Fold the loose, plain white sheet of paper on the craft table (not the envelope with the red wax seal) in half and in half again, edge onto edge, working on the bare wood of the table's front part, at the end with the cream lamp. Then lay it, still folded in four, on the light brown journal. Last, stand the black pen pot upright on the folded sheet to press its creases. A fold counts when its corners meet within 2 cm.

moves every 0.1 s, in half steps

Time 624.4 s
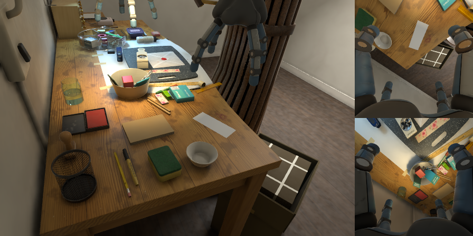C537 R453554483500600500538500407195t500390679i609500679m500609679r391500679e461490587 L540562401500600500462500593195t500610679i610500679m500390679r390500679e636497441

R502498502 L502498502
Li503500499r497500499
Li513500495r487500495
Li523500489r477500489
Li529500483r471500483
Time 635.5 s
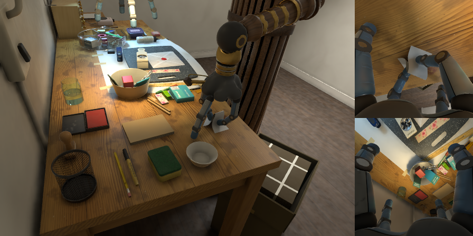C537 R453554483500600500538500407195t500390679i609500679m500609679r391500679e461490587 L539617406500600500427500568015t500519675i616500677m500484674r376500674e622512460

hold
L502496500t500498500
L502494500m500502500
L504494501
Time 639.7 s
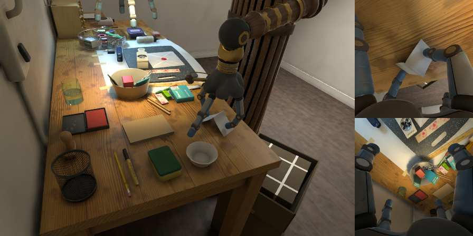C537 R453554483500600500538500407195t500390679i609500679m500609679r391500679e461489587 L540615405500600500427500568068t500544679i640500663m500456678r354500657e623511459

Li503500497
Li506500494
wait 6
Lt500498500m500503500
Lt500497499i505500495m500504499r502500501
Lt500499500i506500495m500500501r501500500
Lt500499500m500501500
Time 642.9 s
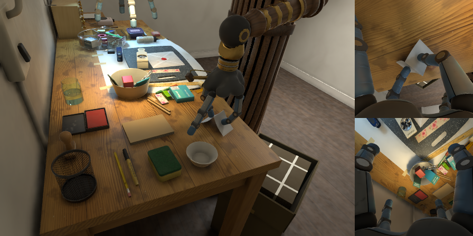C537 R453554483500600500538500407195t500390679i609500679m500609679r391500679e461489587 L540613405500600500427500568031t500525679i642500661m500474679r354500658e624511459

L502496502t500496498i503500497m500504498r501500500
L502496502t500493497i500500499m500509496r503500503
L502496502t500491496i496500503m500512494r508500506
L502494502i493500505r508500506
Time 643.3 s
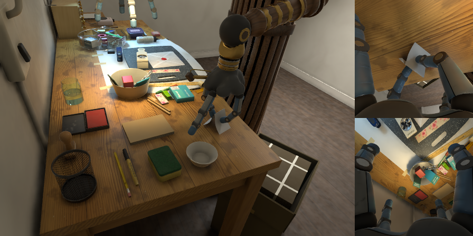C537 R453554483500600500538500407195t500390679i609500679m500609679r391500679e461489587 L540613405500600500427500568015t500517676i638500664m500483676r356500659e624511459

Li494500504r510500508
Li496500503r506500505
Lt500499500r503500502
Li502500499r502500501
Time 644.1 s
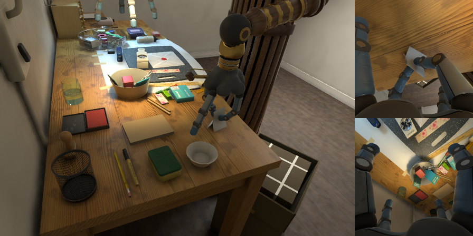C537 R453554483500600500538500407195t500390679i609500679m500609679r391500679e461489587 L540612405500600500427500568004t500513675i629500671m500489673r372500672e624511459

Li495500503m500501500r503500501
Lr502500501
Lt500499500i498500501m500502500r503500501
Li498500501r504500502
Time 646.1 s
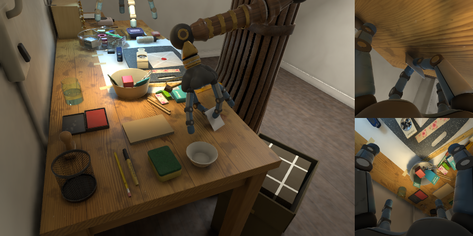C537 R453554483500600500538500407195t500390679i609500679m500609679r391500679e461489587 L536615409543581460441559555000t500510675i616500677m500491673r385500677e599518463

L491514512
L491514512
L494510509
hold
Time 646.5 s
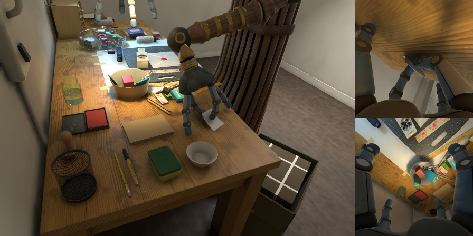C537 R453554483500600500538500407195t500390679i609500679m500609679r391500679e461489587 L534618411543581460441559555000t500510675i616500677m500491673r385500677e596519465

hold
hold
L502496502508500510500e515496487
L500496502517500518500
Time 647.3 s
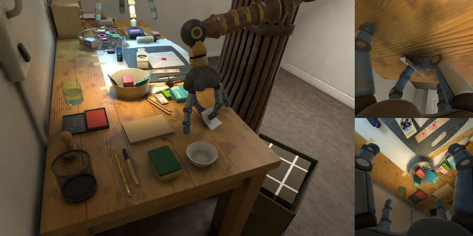C537 R453554483500600500538500407195t500390679i609500679m500609679r391500679e461490587 L533618412525594476432535564000t500511676i619500675m500491674r381500675e608517461

L500496502518500520500t500509503i523500487m500490505r479500488
L502498500517498518500t500508502i520500487m500490504r484500490
L502502500517500516500t500505501i515500489r485500489
L502502502517500518500t500503501i509500492m500496501r489500491e520492494
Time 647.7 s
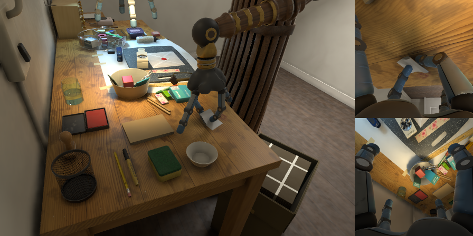C537 R453554483500600500538500407195t500390679i609500679m500609679r391500679e461490587 L532618413512599489428517568019t500519678i643500660m500481678r359500662e614515461

L504502501518500520500
L504502501520500521500t500504500i503500497m500497500
L502502502515500517500t500504500i505500496r499500499
L500500502510500512500t500504500m500497500
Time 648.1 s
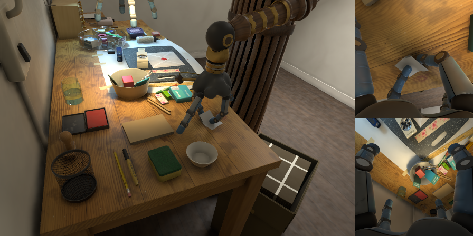C537 R453554483500600500538500407195t500390679i609500679m500609679r391500679e461489587 L532619413499600501427499569025t500523678i645500659m500478678r354500657e619513460

L499498504t500503500i503500497m500496500
L497500505t500503501m501495501
L497500505t500503500m501493501
L496500507t500503500m501493501
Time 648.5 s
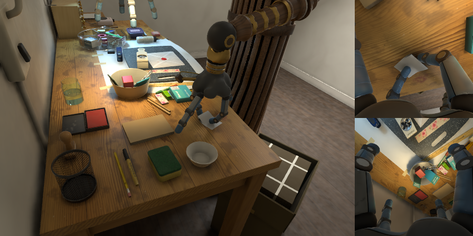C537 R453554483500600500538500407195t500390679i609500679m500609679r391500679e461489587 L531619414498600502427497569033t500527679i646500657m500474678r354500657e619513461

L496500507t500504500m501491501
L497500505
L497500505t500505500m501490501
L499500506m501490502
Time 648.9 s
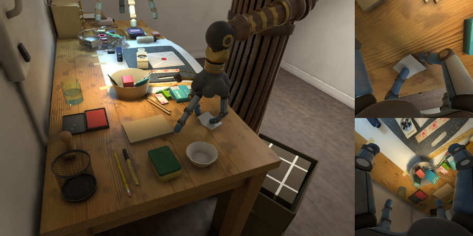C537 R453554483500600500538500407195t500390679i609500679m500609679r391500679e461489587 L530619414498600502427497569044t500531679i646500657m500468678r354500657e618514461

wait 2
L502500502
hold
Lt500504500m500491502
L500496500505500505500e501498494
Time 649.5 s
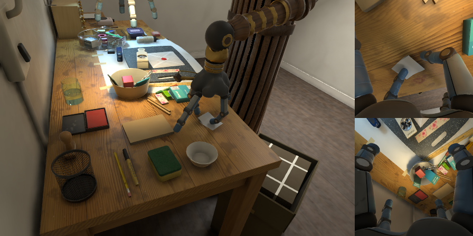C537 R453554483500600500538500407195t500390679i609500679m500609679r391500679e461489587 L530619415497600502427496569052t500535679i646500657m501463678r354500657e618514461

L500494498512500513500m499491503e509496494
L505494497515500517500
L507494497517500518500
L507494497517500516500
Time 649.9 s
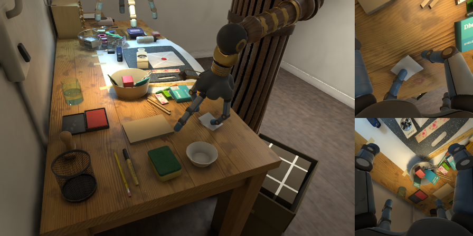C537 R453554483500600500538500407195t500390679i609500679m500609679r391500679e461490587 L530617414486598513429481567057t500537679i646500657m500460679r354500657e621513460

L506496499515500515500t500497500m500500501
L506498499512498513500t500499500m500501500
L507500497508498510500t500496499i497500502m500506498r502500502
L505500497507500508500t500498500i500500501m500502500r499500500
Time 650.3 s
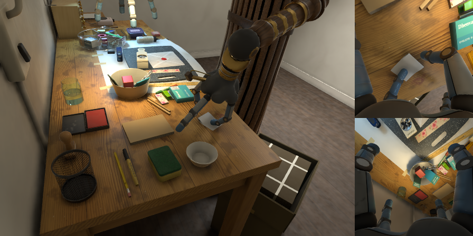C537 R453554483500600500538500407195t500390679i609500679m500609679r391500679e461490587 L531617413478595520430470565051t500534678i645500658m500464678r355500658e622512461

L505500497505500507500t500496500m500504500
L504500499505500507500t500496501m500503501e500496492
L507500497505500505500t500496500m500505501r501500500
L507500497505500505500t500495500m500503501
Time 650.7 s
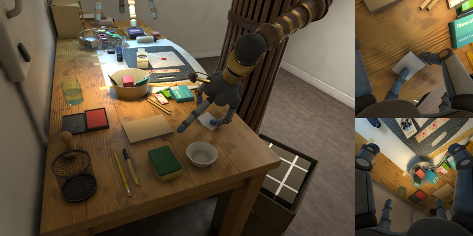C537 R453554483500600500538500407195t500390679i609500679m500609679r391500679e461489587 L532617412474593524432464564040t500530679i646500658m500470678r356500659e623512460

L507500497507500508500t500495500m500503501
L507498497507500508500t500495500m500504501
L507498497505500505500t500495500m500504501
L506500499505500505500t500495500m500504500
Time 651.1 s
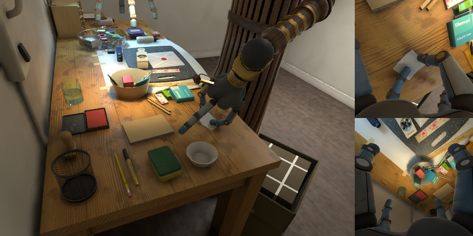C537 R453554483500600500538500407195t500390679i609500679m500609679r391500679e461489587 L533617412470591528434458562029t500523679i646500657m500475679r360500662e623511459

L504500499505500505500m500505500
L502500500500500500500t500498499m500503499r495500495
L502500502495500497500t500496498i496500504m500507497r497500497
L502498502t500499500i501500500m500501500r494500495
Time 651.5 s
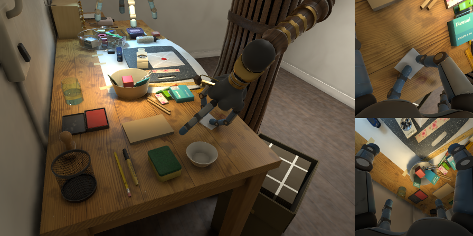C537 R453554483500600500538500407195t500390679i609500679m500609679r391500679e461489587 L533617411470591528434459563019t500519678i645500659m500480677r360500663e623512459

L502498502498500498500t500497499i499500501m500504499r495500496
Lt500496498i496500503m500506497r498500499
Lt500501501i501500499m500499501r497500497
Li505500496
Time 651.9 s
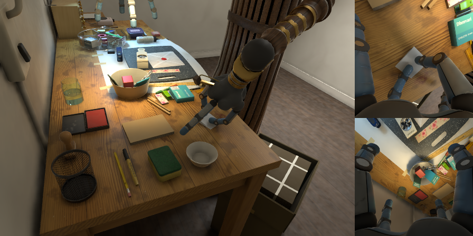C537 R453554483500600500538500407195t500390679i609500679m500609679r391500679e461489587 L533617411470591528433459563015t500518678i640500663m500483677r358500661e623512459

L499498504495500495500t500504502i505500496r496500496
L499500506487500485500i504500496r495500496
L497502505480500479500
L497504505478500479500
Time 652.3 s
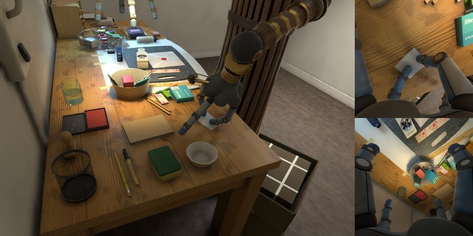C537 R453554483500600500538500407195t500390679i609500679m500609679r391500679e461489587 L533618411481597518430474566020t500520679i645500658m500481678r354500658e623512460

L497504505480500479500r499500499
L497504505480500477500e483504492
L496506507478500477500m500498502
L496506507478500479500m500497502
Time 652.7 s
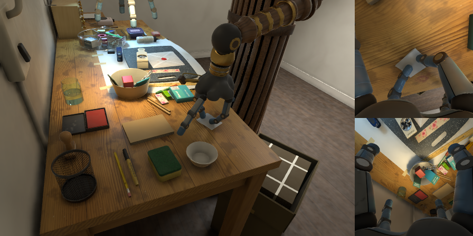C537 R453554483500600500538500407195t500390679i609500679m500609679r391500679e461489587 L533619412497600502427497568018t500520679i646500657m500482677r354500657e620512459

L497504505485500485500m500495503
hold
hold
L504504499t500503502m500496502
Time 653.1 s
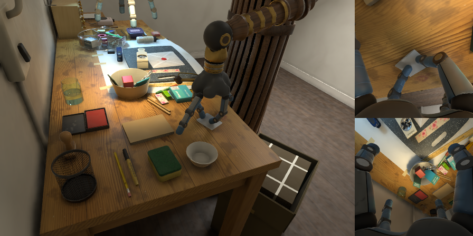C537 R453554483500600500538500407195t500390679i609500679m500609679r391500679e461489587 L532619412502600498427503568019t500519678i646500657m500480679r354500657e618513460

L504498499t500504502m500495502
L504488501t500505502m500494502
L499478506
L494468509t500501500m500501499e503496495
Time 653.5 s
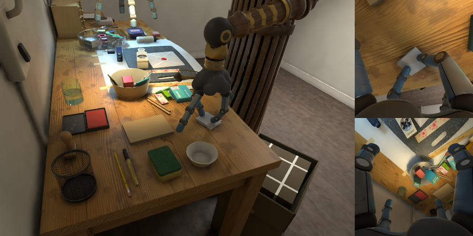C537 R453554483500600500538500407195t500390679i609500679m500609679r391500679e461489587 L532616412502600498427503568029t500523680i646500657m500475681r354500657e619513460

L491464514t500499499e501498494
L486464519e496500499
L474470527502500502500m500502499e489504504
L469476530505508505500e488504499
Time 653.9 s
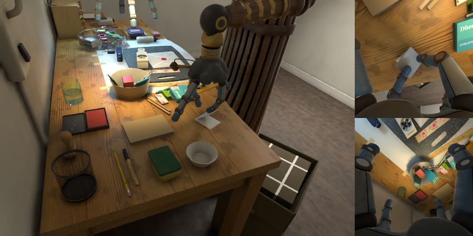C537 R453554483500600500538500407195t500390679i609500679m500609679r391500679e461489587 L527609417501600499428502569025t500522679i646500657m500477679r354500657e619513459

L479486522503544503500e499490467
L494494509502584500500m500499500e511472431
L502498502502600500500m500499500e512460413
L502500500502602500500t500501500
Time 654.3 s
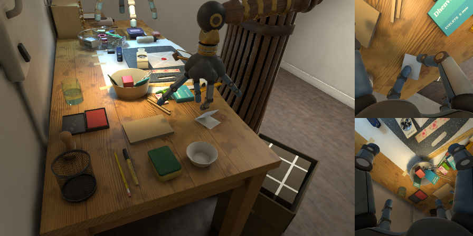C537 R453554483500600500538500407195t500390679i609500679m500609679r391500679e461490587 L525608419501600500482501598025t500522679i646500657m500477679r354500657e621507447

L502498500500602502500m500499500e502448406
L502498502502602502500
L502496502502602500500e485442407
L502496500502594500500
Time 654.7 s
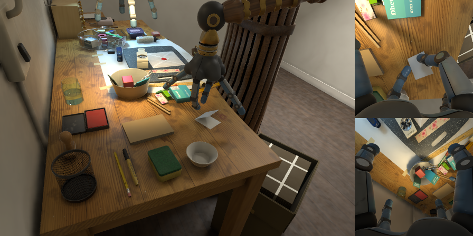C537 R453554483500600500538500407195t500390679i609500679m500609679r391500679e461490587 L525608419500600499557500582027t500523679i646500657m500477679r354500657e621495427

L502498500502558500500
hold
hold
hold
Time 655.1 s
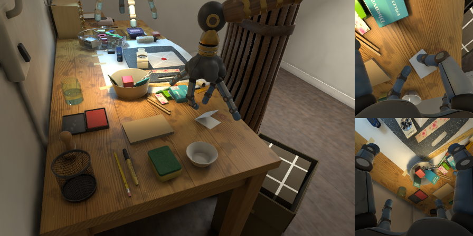C537 R453554483500600500538500407195t500390679i609500679m500609679r391500679e461490587 L525608419500600500570500572027t500523679i646500657m500477679r354500657e619491421

L504518501505502505500e500498498
L508536500510506510500e504500501
L507534497e501504504
L504522499e495506505
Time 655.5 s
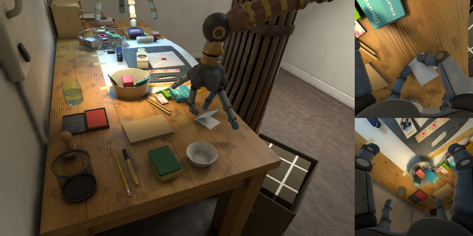C537 R453554483500600500538500407195t500390679i609500679m500609679r391500679e461490587 L526615418496600505572500570027t500523679i646500657m500477679r354500657e620491421

L503516503500500502500e491506504
L502516502
L502514500
L502512500
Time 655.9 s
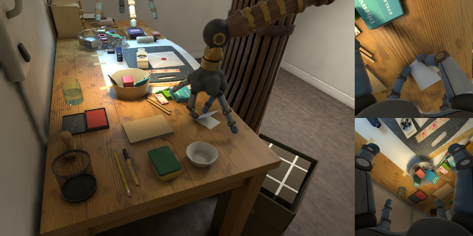C537 R453554483500600500538500407195t500390679i609500679m500609679r391500679e461490587 L527618418495600505572500570027t500523679i646500657m500477679r354500657e619492422

L502510500
L502508502
L502508502
hold
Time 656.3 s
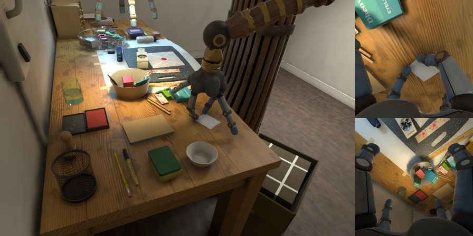C537 R453554483500600500538500407195t500390679i609500679m500609679r391500679e461489587 L527619418495600505572500570027t500523678i646500657m500477679r354500657e618493423

Lt500501501
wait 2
L500492502
L499476504t500503501m500497501
L499466506497500497500m500498500
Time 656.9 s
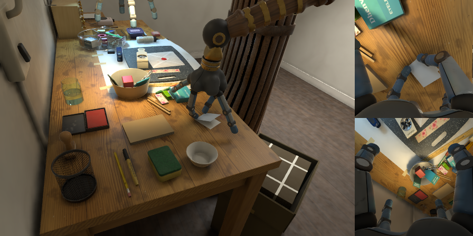C537 R453555483500600500538500407195t500390679i609500679m500609679r391500679e461490587 L526617418495600505572500570028t500524679i646500657m500476679r354500657e619492422

L501464504495500495500t500502500m500498500
L499464506493500494500t500503500m500497500e493490486
L497466505493492494500t500502500m500498500
L497480503497456495500t500503500m500497500
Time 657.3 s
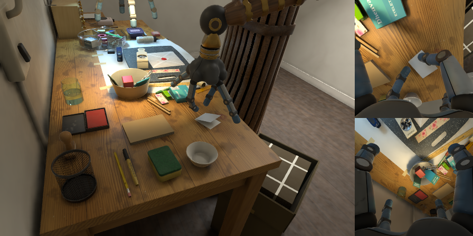C537 R453554483500600500538500407195t500390679i609500679m500609679r391500679e461489587 L526609419499600500570501571035t500527679i646500657m500473679r354500657e619491421

L502492502500418498500e511550566
L501498504500402500500t500503500m500496500e509556582
L502498502498398500500t500501500m500498500
L501500504498398500500t500503500m500497500e495556593
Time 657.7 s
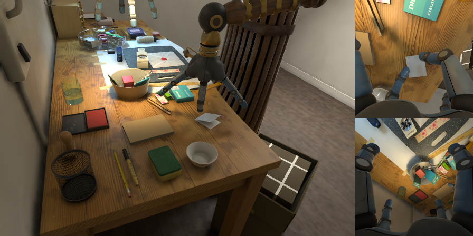C537 R453554483500600500538500407195t500390679i609500679m500609679r391500679e461489587 L526609419500600500507500600041t500530679i646500657m500470679r354500657e623502438

L500500502498400500500
L500500502498400500500t500503500m500497500e479546588
L500498502500406500500
L502498502500444500500m500498500
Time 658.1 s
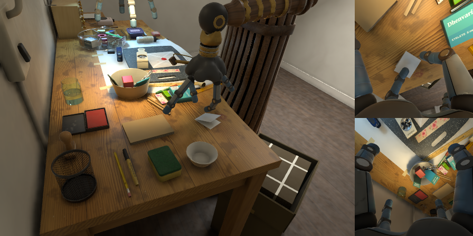C537 R453554483500600500538500407195t500390679i609500679m500609679r391500679e461489587 L526609418499600500436499577046t500533679i646500657m500467679r354500657e620512458

L501498504498484498500
hold
hold
L505502497490500490500e488502491
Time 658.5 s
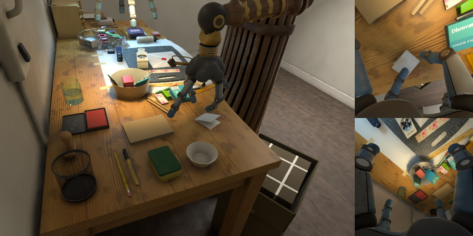C537 R453554483500600500538500407195t500390679i609500679m500609679r391500679e461489587 L526609419500600500430500572047t500533679i646500657m500466679r354500657e619513460

L509504496480500479500
L507504495474500476500
L507504495474500476500
L509506496474500476500
